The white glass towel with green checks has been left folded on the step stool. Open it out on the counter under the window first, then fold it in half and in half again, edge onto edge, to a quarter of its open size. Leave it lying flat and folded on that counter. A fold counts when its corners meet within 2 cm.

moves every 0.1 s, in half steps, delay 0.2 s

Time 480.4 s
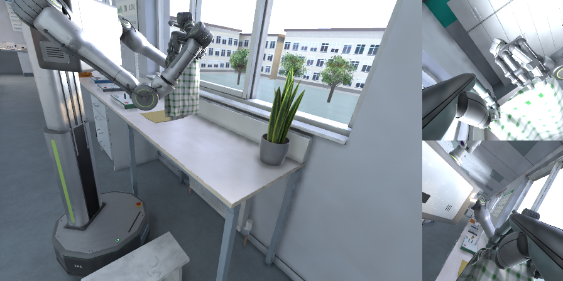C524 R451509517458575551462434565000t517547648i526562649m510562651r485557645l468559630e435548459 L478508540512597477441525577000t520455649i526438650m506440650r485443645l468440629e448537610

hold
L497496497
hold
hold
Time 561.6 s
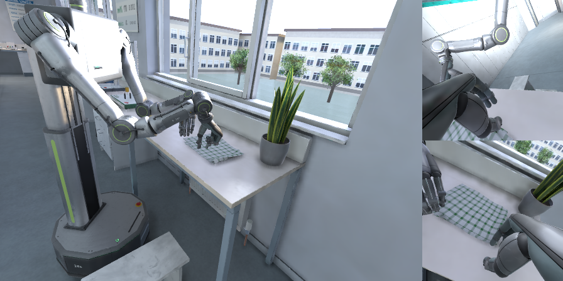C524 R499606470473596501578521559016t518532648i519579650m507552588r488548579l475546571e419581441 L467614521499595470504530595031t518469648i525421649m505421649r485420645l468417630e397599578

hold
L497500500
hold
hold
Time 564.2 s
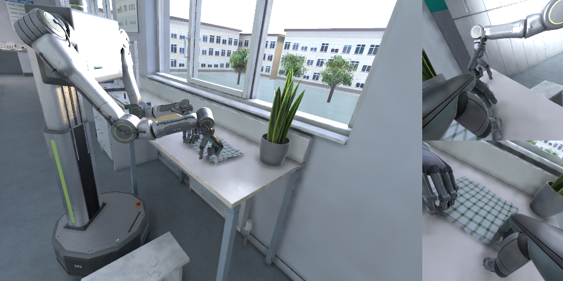C524 R502625477472596502575521563016t518532648i519579650m507552588r488548579l475546571e417582447 L474625520493590457449534579031t518469648i525421649m505421649r485420645l468417630e386602579

hold
hold
hold
R497500500 L499500502
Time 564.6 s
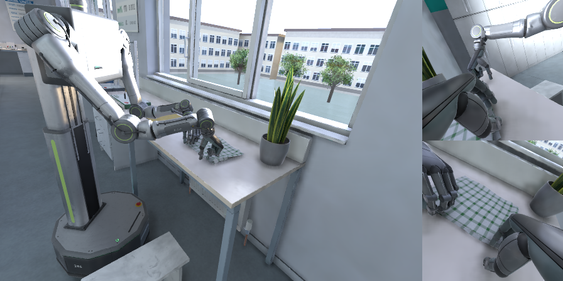C524 R502625477472596502575521563016t518532648i519579650m507552588r488548579l475546571e417582447 L474625520493590457449534579031t518469648i525421649m505421649r485420645l468417630e386602579

R497502500 L500502500
hold
L498500499
hold
hold
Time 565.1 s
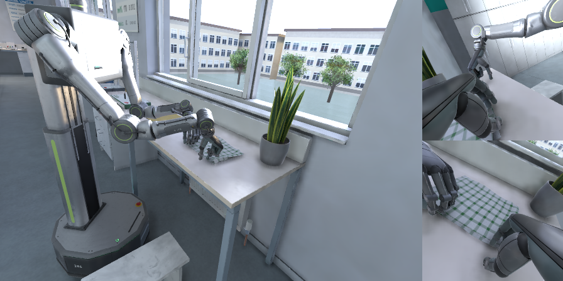C524 R502625477472596502575521563016t518532648i519579650m507552588r488548579l475546571e417582447 L474626520493590457449534579031t518469648i525421649m505421649r485420645l468417630e386602579

R497500500 L497500500t500499500
L497502500
hold
R498500499
hold
Lt499501501
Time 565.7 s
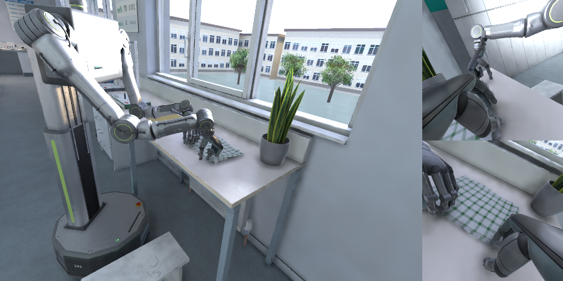C524 R502626477472596502575521563016t518532648i519579650m507552588r488548579l475546571e417582447 L474626520493590457449534579029t518467648i525421649m505421649r485420645l468417630e386602579

hold
Lt499502501
R497500500 L498502499
Lt499503500
R497502500
hold
Ri499501500
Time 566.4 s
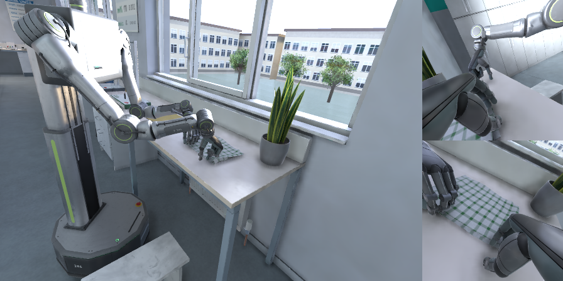C524 R502626477472596502575520563016t518532648i519579650m507552588r488548579l475546571e417582447 L474626520493590457449534579029t518467648i525421649m505421649r485420645l468417630e386602579

Lt499504500
Lt499504501
hold
R498500499
Ri499501500
hold
Lt498504501
Lt498505501
hold
Ri499502500
hold
R500500497
R501500496i499502500
R504500493
R505500491 Lt498506500
R506500490
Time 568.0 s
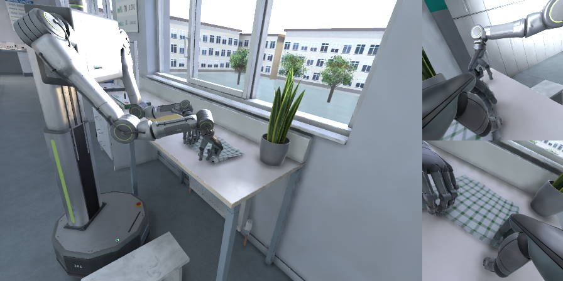C524 R502626477472596502575520563016t518532648i518579649m507552588r488548579l475546571e417582447 L474626520493590457449534579029t518468648i525421649m505421649r485420645l468417630e386602579

R506498490i499503500
R505498491
R504500493 Lt498505501
R501500496
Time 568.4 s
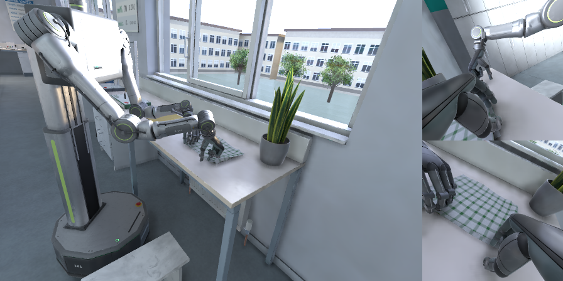C524 R504626475472596502575520563016t518532648i518579649m507552588r488548579l475546571e418581445 L474626520493590457448534579030t518468648i525421649m505421649r485420645l468417630e386602579

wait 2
Ri499502501
R498500499
R501500496
R504500493i500501501
R506500490
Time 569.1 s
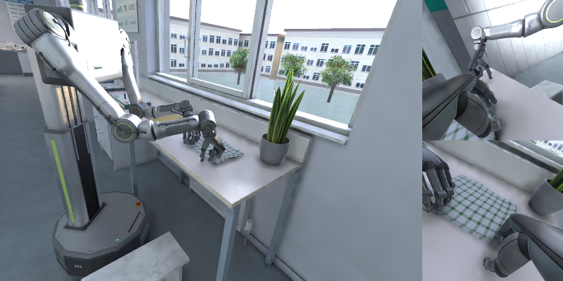C524 R504626474472596502575520563016t518532648i518580649m507552588r488548579l475546571e419580445 L474626520493590457448534579030t518468648i525421649m505421649r485420645l468417630e386602579

R506500490
hold
Ri499502500 Lt498505501
hold
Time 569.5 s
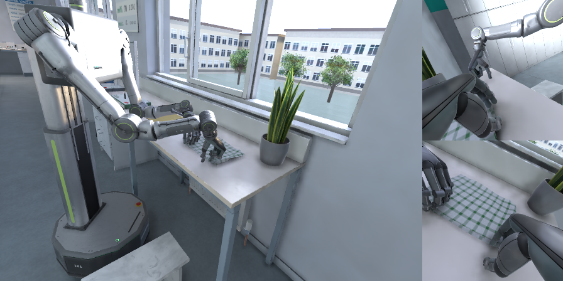C524 R505626473472596502575520563016t518532648i518580650m507552588r488548579l475546571e420580444 L474626520493590457448534579030t518468648i525421649m505421649r485420645l468417630e386602579

Lt498506501
Ri498502500 Lt498506501
hold
L497496500t498506502
L500488500
Ri499502500 L505484494
L514484486t499502500
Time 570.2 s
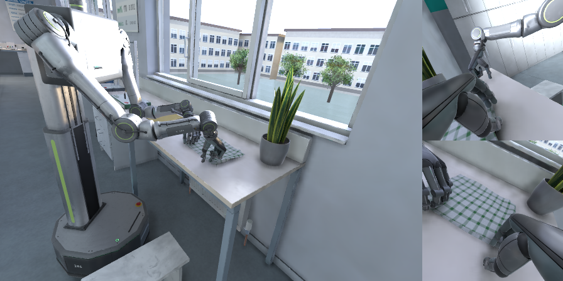C524 R506626473472596502575520563016t518532648i518580649m507552588r488548579l475546571e420579443 L474625520493590457448534579031t517470649i525421649m505421649r485420645l468417630e386602579

L519492480t501497499
Ri499502500 L522500480t501495498
L514504486
Lt501498499
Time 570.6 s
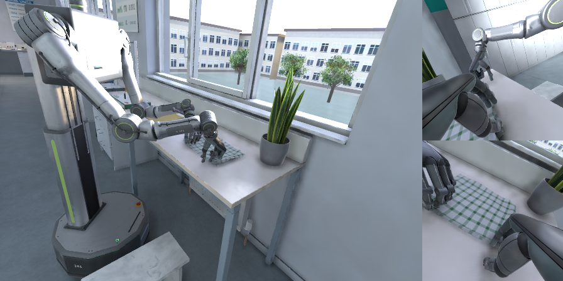C524 R506626473472596502575520563016t518532648i518580649m507552588r488548579l475546571e420580443 L477624518493590457449534579033t517472649i525421649m505421649r485420645l468417630e389601577

hold
hold
L497504500
L496510499
hold
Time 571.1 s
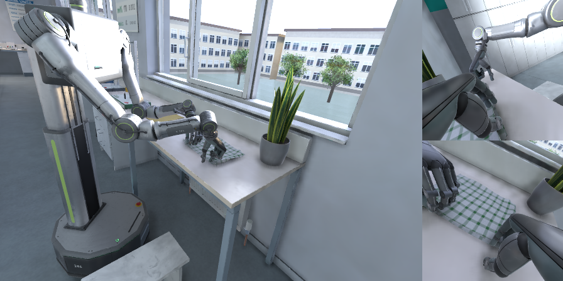C524 R506626473472596502575520563016t518532648i518580649m507552588r488548579l475546571e420580443 L478624517493590457449534579030t518468648i525421649m505421649r485420645l468417630e391601576

hold
Ri500501501
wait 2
L498502499
Lt500500501
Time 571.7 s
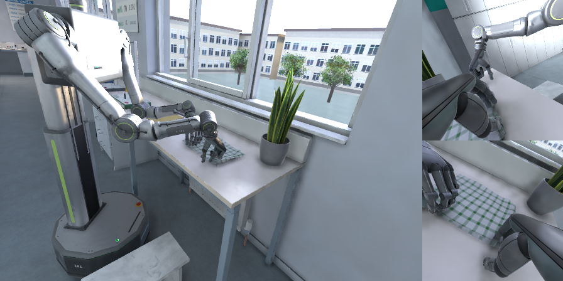C524 R506626473472596502575520563016t518532648i518579650m507552588r488548579l475546571e420580443 L478626517493590457449534579030t518468648i525421649m505421649r485420645l468417630e390601576

Ri499502500
L497502500t500501501
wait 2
R503500497 Lt500503500
R504500493
R506500490
R507500488 L498502499
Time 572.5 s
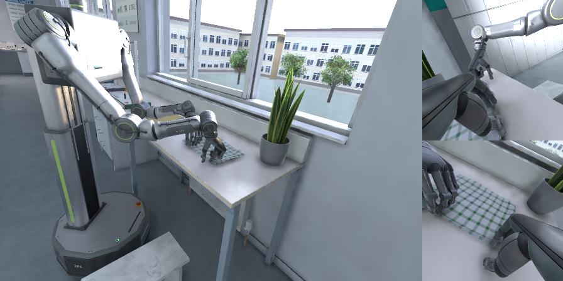C524 R506626473472596502575520563016t518532648i518579649m507552588r488548579l475546571e420579443 L478626517493590457449534579028t518467648i525421649m505421649r485420645l468417630e390601576

R507500488 Lt499504501
R507500488
hold
Lt499504501
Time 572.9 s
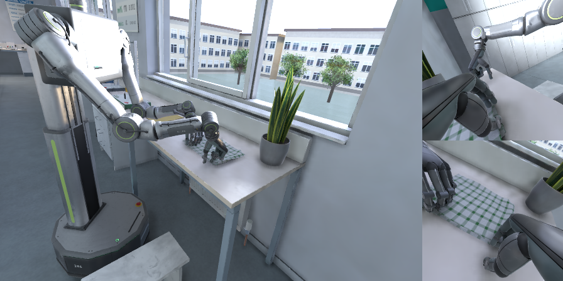C524 R507626471472596502575520563016t518532648i518579649m507552588r488548579l475546571e422578442 L478626517493590457449534579029t518467648i525421649m505421649r485420645l468417630e390601576

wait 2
Lt499505500
R498496499i499502500
R498488499
R498478499 Lt499505501
R497470500
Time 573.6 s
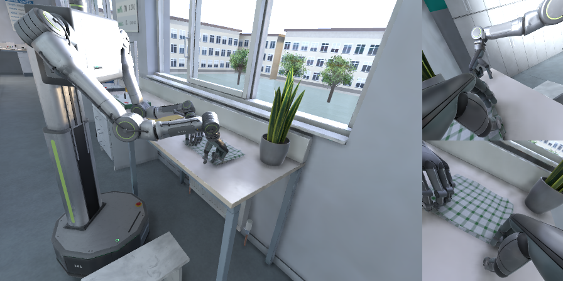C524 R508626470472596502575520563016t518532648i518580649m507552588r488548579l475546571e422578441 L478626516493590457449534579029t518468648i525421649m505421649r485420645l468417630e390601576

R499472502i500499500
R499482502
hold
R497496500
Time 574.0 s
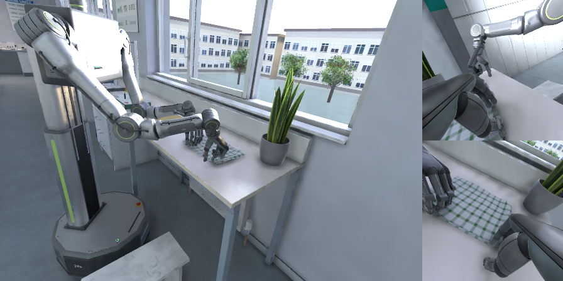C524 R508622470473596502575520563017t518532648i518581649m507552588r488548579l475546571e423577441 L478626516493590457449534579030t518468648i525421649m505421649r485420645l468417630e390601576

hold
Lt498505501
R500498503t500497500i500503500
R503498505t500494500i500506500
R508496509t500491500i500509500
R513494513t500489500i500511500
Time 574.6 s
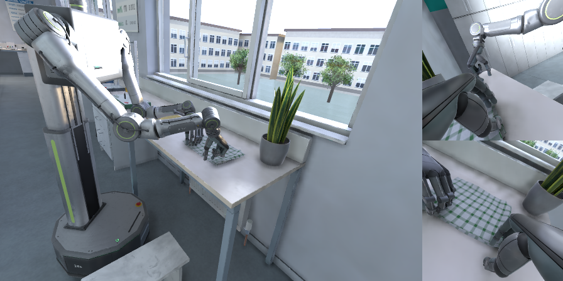C524 R508621470472596502575521563017t518531648i518580649m507552588r488548579l475546571e423577441 L478626516493590457449534579030t518468648i525421649m505421649r485420645l468417630e390601576

R517492517t500489500i500511500
R519492521t500488500i500511500
R520494522t500488500i500511500
R523494522501498496500t500488500i500511500
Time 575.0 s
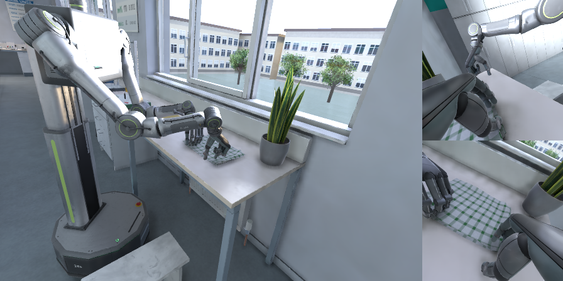C524 R510621472472596502575521563035t518519648i518592649m507552588r488548579l475546571e425575442 L478626516493590457449534579030t518468648i525421649m505421649r485420645l468417630e390601576

R522498521504498493500i500508500
R520500519506498487500
R519504518510498482500
R517508520512496479500
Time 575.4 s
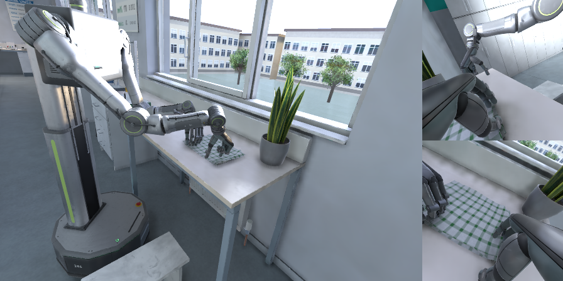C524 R514620476473596502575519564055t518505648i518606649m507552588r488548579l475546571e428572445 L478626516493590457449534579030t518468648i525421649m505421649r485420645l468417630e390601576

R516508518512496479500
R516508518511496478500
R513508516510498482500
R508506512507498485500
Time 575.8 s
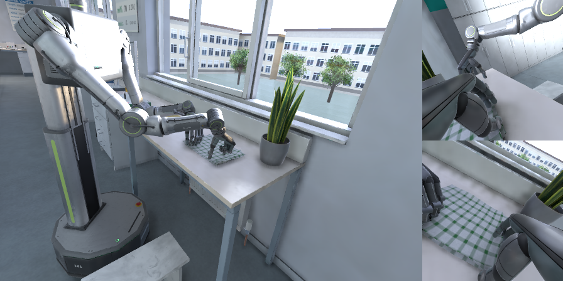C524 R519622480484598508575507566058t518504648i518607649m507552588r488548579l475546571e427574445 L478626516493590457449534579030t518468648i525421649m505421649r485420645l468417630e390601576

R505502507505500491500
hold
hold
hold
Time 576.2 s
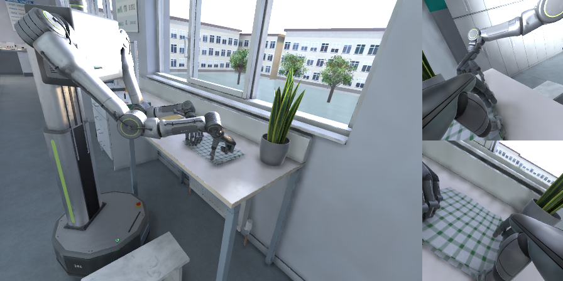C524 R521623482493599512574497567058t518504648i518607649m507552588r488548579l475546571e425576445 L478626516493590457449534579030t518468648i525421649m505421649r485420645l468417630e390601576

Lt498506501
R500498500
R504502501
R509508502
R507510501
R504510501
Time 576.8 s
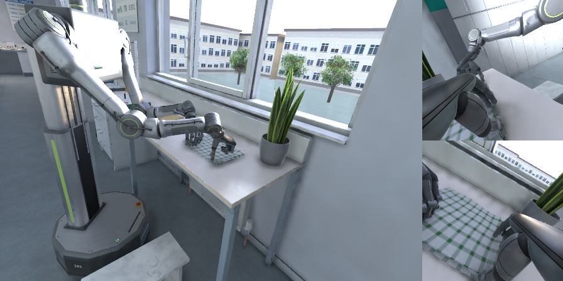C524 R522623482494599513574496567058t518504648i518607649m507552588r488548579l475546571e425576445 L478626516493590457449534579030t518468648i525421649m505421649r485420645l468417630e390601576

hold
hold
hold
R497500500
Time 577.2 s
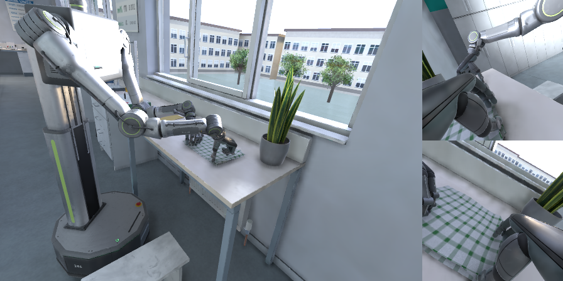C524 R523625482493599513574496567058t518504648i518607649m507552588r488548579l475546571e426574445 L478626516493590457449534579030t518468648i525421649m505421649r485420645l468417630e390601576

hold
Lt499506501
hold
hold
R497500500
R497502500
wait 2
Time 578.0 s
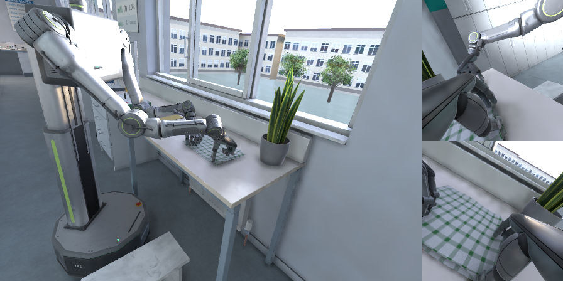C524 R523626482494599513574496567058t518504648i518607649m507552588r488548579l475546571e426575445 L478626516493590457449534579030t518468648i525421649m505421649r485420645l468417630e390601576

hold
hold
R499500502
hold
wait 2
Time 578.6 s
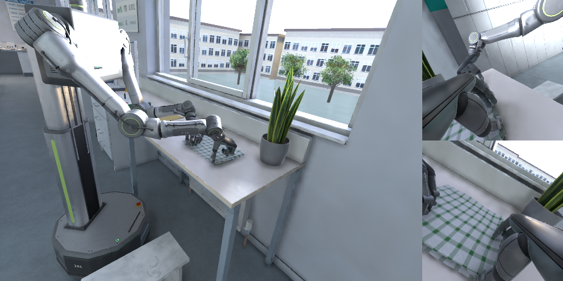C524 R523626482494599513574496567058t517504648i518607649m507552588r488548579l475546571e426575445 L478626516493590457449534579030t518468648i525421649m505421649r485420645l468417630e390601576

R497500500 Lt498505501
hold
Rt501500499
R497500500
Lt498506501
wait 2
R498500499
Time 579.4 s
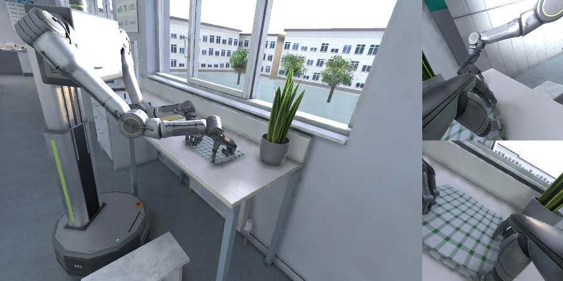C524 R523627482494599513574496567058t518504647i518607649m507552588r488548579l475546571e426575445 L478625516493590457449534579030t518468648i525421649m505421649r485420645l468417630e390601576

R498502499
Rt500500501
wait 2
R497500500
Lt498506500
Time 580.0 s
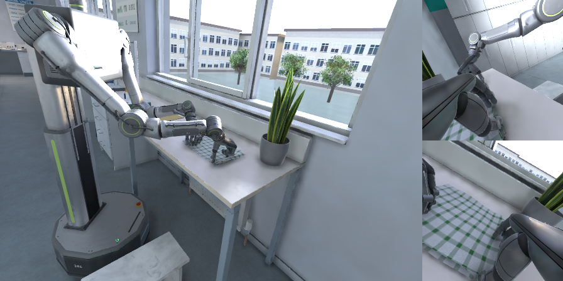C524 R523627482494599513574496567058t518504648i518607649m507552588r488548579l475546571e426574445 L478625516493590457449534579030t518468648i525421649m505421649r485420645l468417630e390601576

hold
R500500497
R502500494
R505500491t499499500
R505500491
R505500491
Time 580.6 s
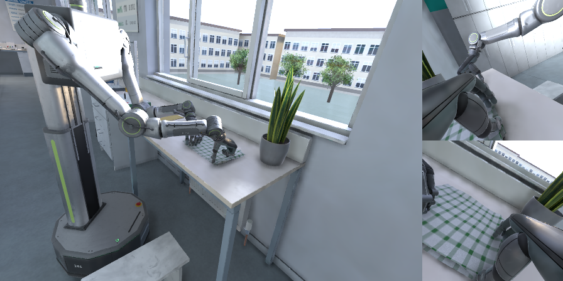C524 R524627482493599513574496567058t519504648i518607649m507552588r488548579l475546571e426574445 L478626516493590457449534579030t518468648i525421649m505421649r485420645l468417630e390601576

R505500491
Rt498503500i500497500r500500499 Lt499506501
Rt498509500i500491500m501500497r500500497l500500497
Rt499515500i501486500m501500496r500500496
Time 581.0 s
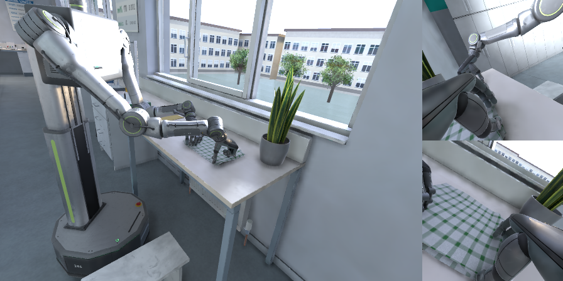C524 R525627481493599513574497567058t520503648i518607649m507552588r488548579l475546571e428573444 L478626516493590457449534579030t518468648i525421649m505421649r485420645l468417630e390601576

Rt498512500i500490500l501500497
R498500499501498498500t498509499i500493499m500500496r500500496l501501497
Rt498506499i500495499m500500496l501501497
Ri500497500m500500496r500500497l500500497 Lt499505502
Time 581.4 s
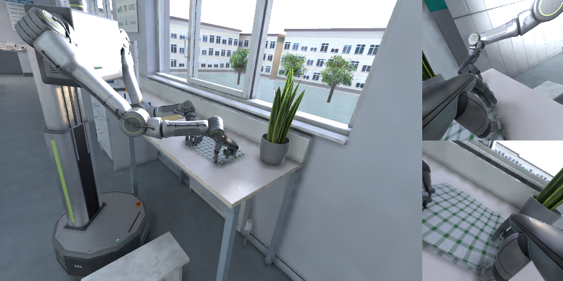C524 R525627480493599513574497567040t520515648i518594649m508552584r488548575l475547568e428573444 L478626516493590457449534579030t518469648i525421649m505421649r485420645l468417630e390601576

Ri500498500m500500497r500501498l500501498
Rm500500499l500501500
Rt498502500m500500502r499501501l500500501
Rm500500503l500499502
R498498499503500497500m500500504r500500503l500499503
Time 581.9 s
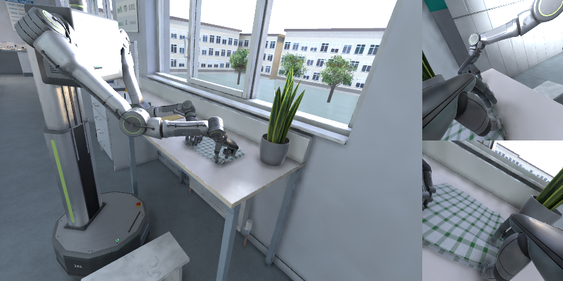C524 R525627480493599513574496567034t520519648i518590649m508552580r489548572l475548564e428572444 L478625516493590457449534579030t518468649i525421649m505421649r485420645l468417630e390601576

R497494497508500491500
R494492498513500485500m500500503r500500502l501500502 Lt499506500
R493490496517500480500t499499500i500503500m500500505r500500502l500500502
R491492495517500480500t499495500i500506500r500500502l500500502 Lt498506500
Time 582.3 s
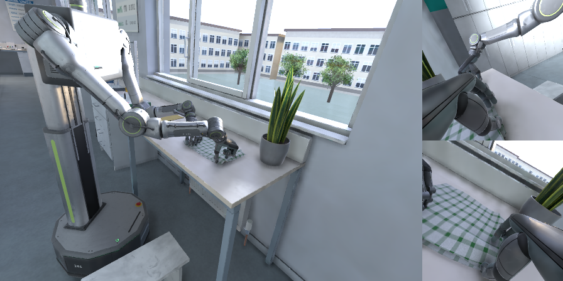C524 R525627480495599514574494567033t519520648i518590649m508552584r488548574l474547567e427573443 L478625516493590457449534579030t518468649i525421649m505421649r485420645l468417630e390601576

Rt499490500i500509500r500500502l500500502
Rt499486500i500511500r500500502
Rt499482500i500511501
Rt499483499i500509500l501499501
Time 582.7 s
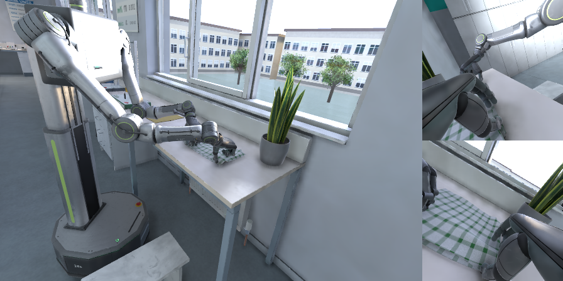C524 R525626480506597523572480566039t518517648i518595649m508552588r488548577l474547570e421578440 L478625516493590457449534579030t518468648i525421649m505421649r485420645l468417630e390601576

Rt498485499
Rt498489499
hold
Rt498495499
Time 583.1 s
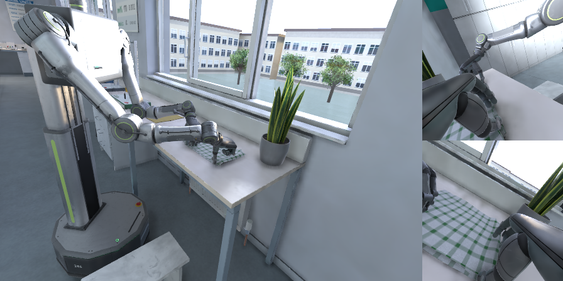C524 R525625480506597523572480566060t519501648i518607649m508552589r488548578l475546571e421578440 L478626516493590457449534579030t518468648i525421649m505421649r485420645l468417630e390601576

Rt498497499
R496502499t498498499
R496498499t497499500
R498498499t497500500
R501498496t498501500
R504498493t498503500 Lt499505501
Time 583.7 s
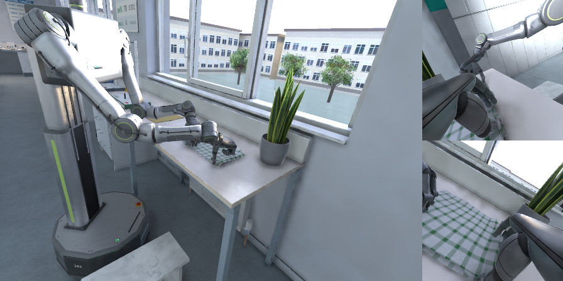C524 R525625480506597523573480566064t518498647i518608649m508552589r488548578l475546571e421578440 L478626516493590457449534579030t518468648i525421649m505421649r485420645l468417630e390601576

R506498490t498503500
R506498492t498503500
Rt499503500
Rt499503500
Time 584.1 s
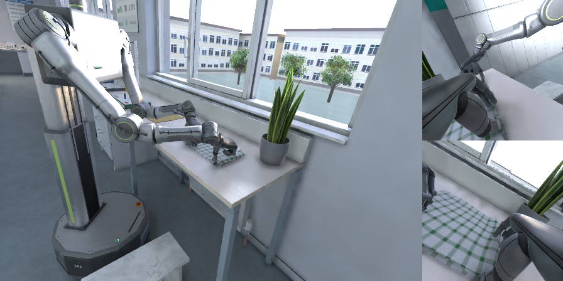C524 R526625478506597523573480566061t517501648i518608649m508552589r488548578l475546571e422578439 L478626516493590457449534579030t518468648i525421649m505421649r485420645l468417630e390601576

R497498500t499503501
hold
hold
Rt500501500
R497494500
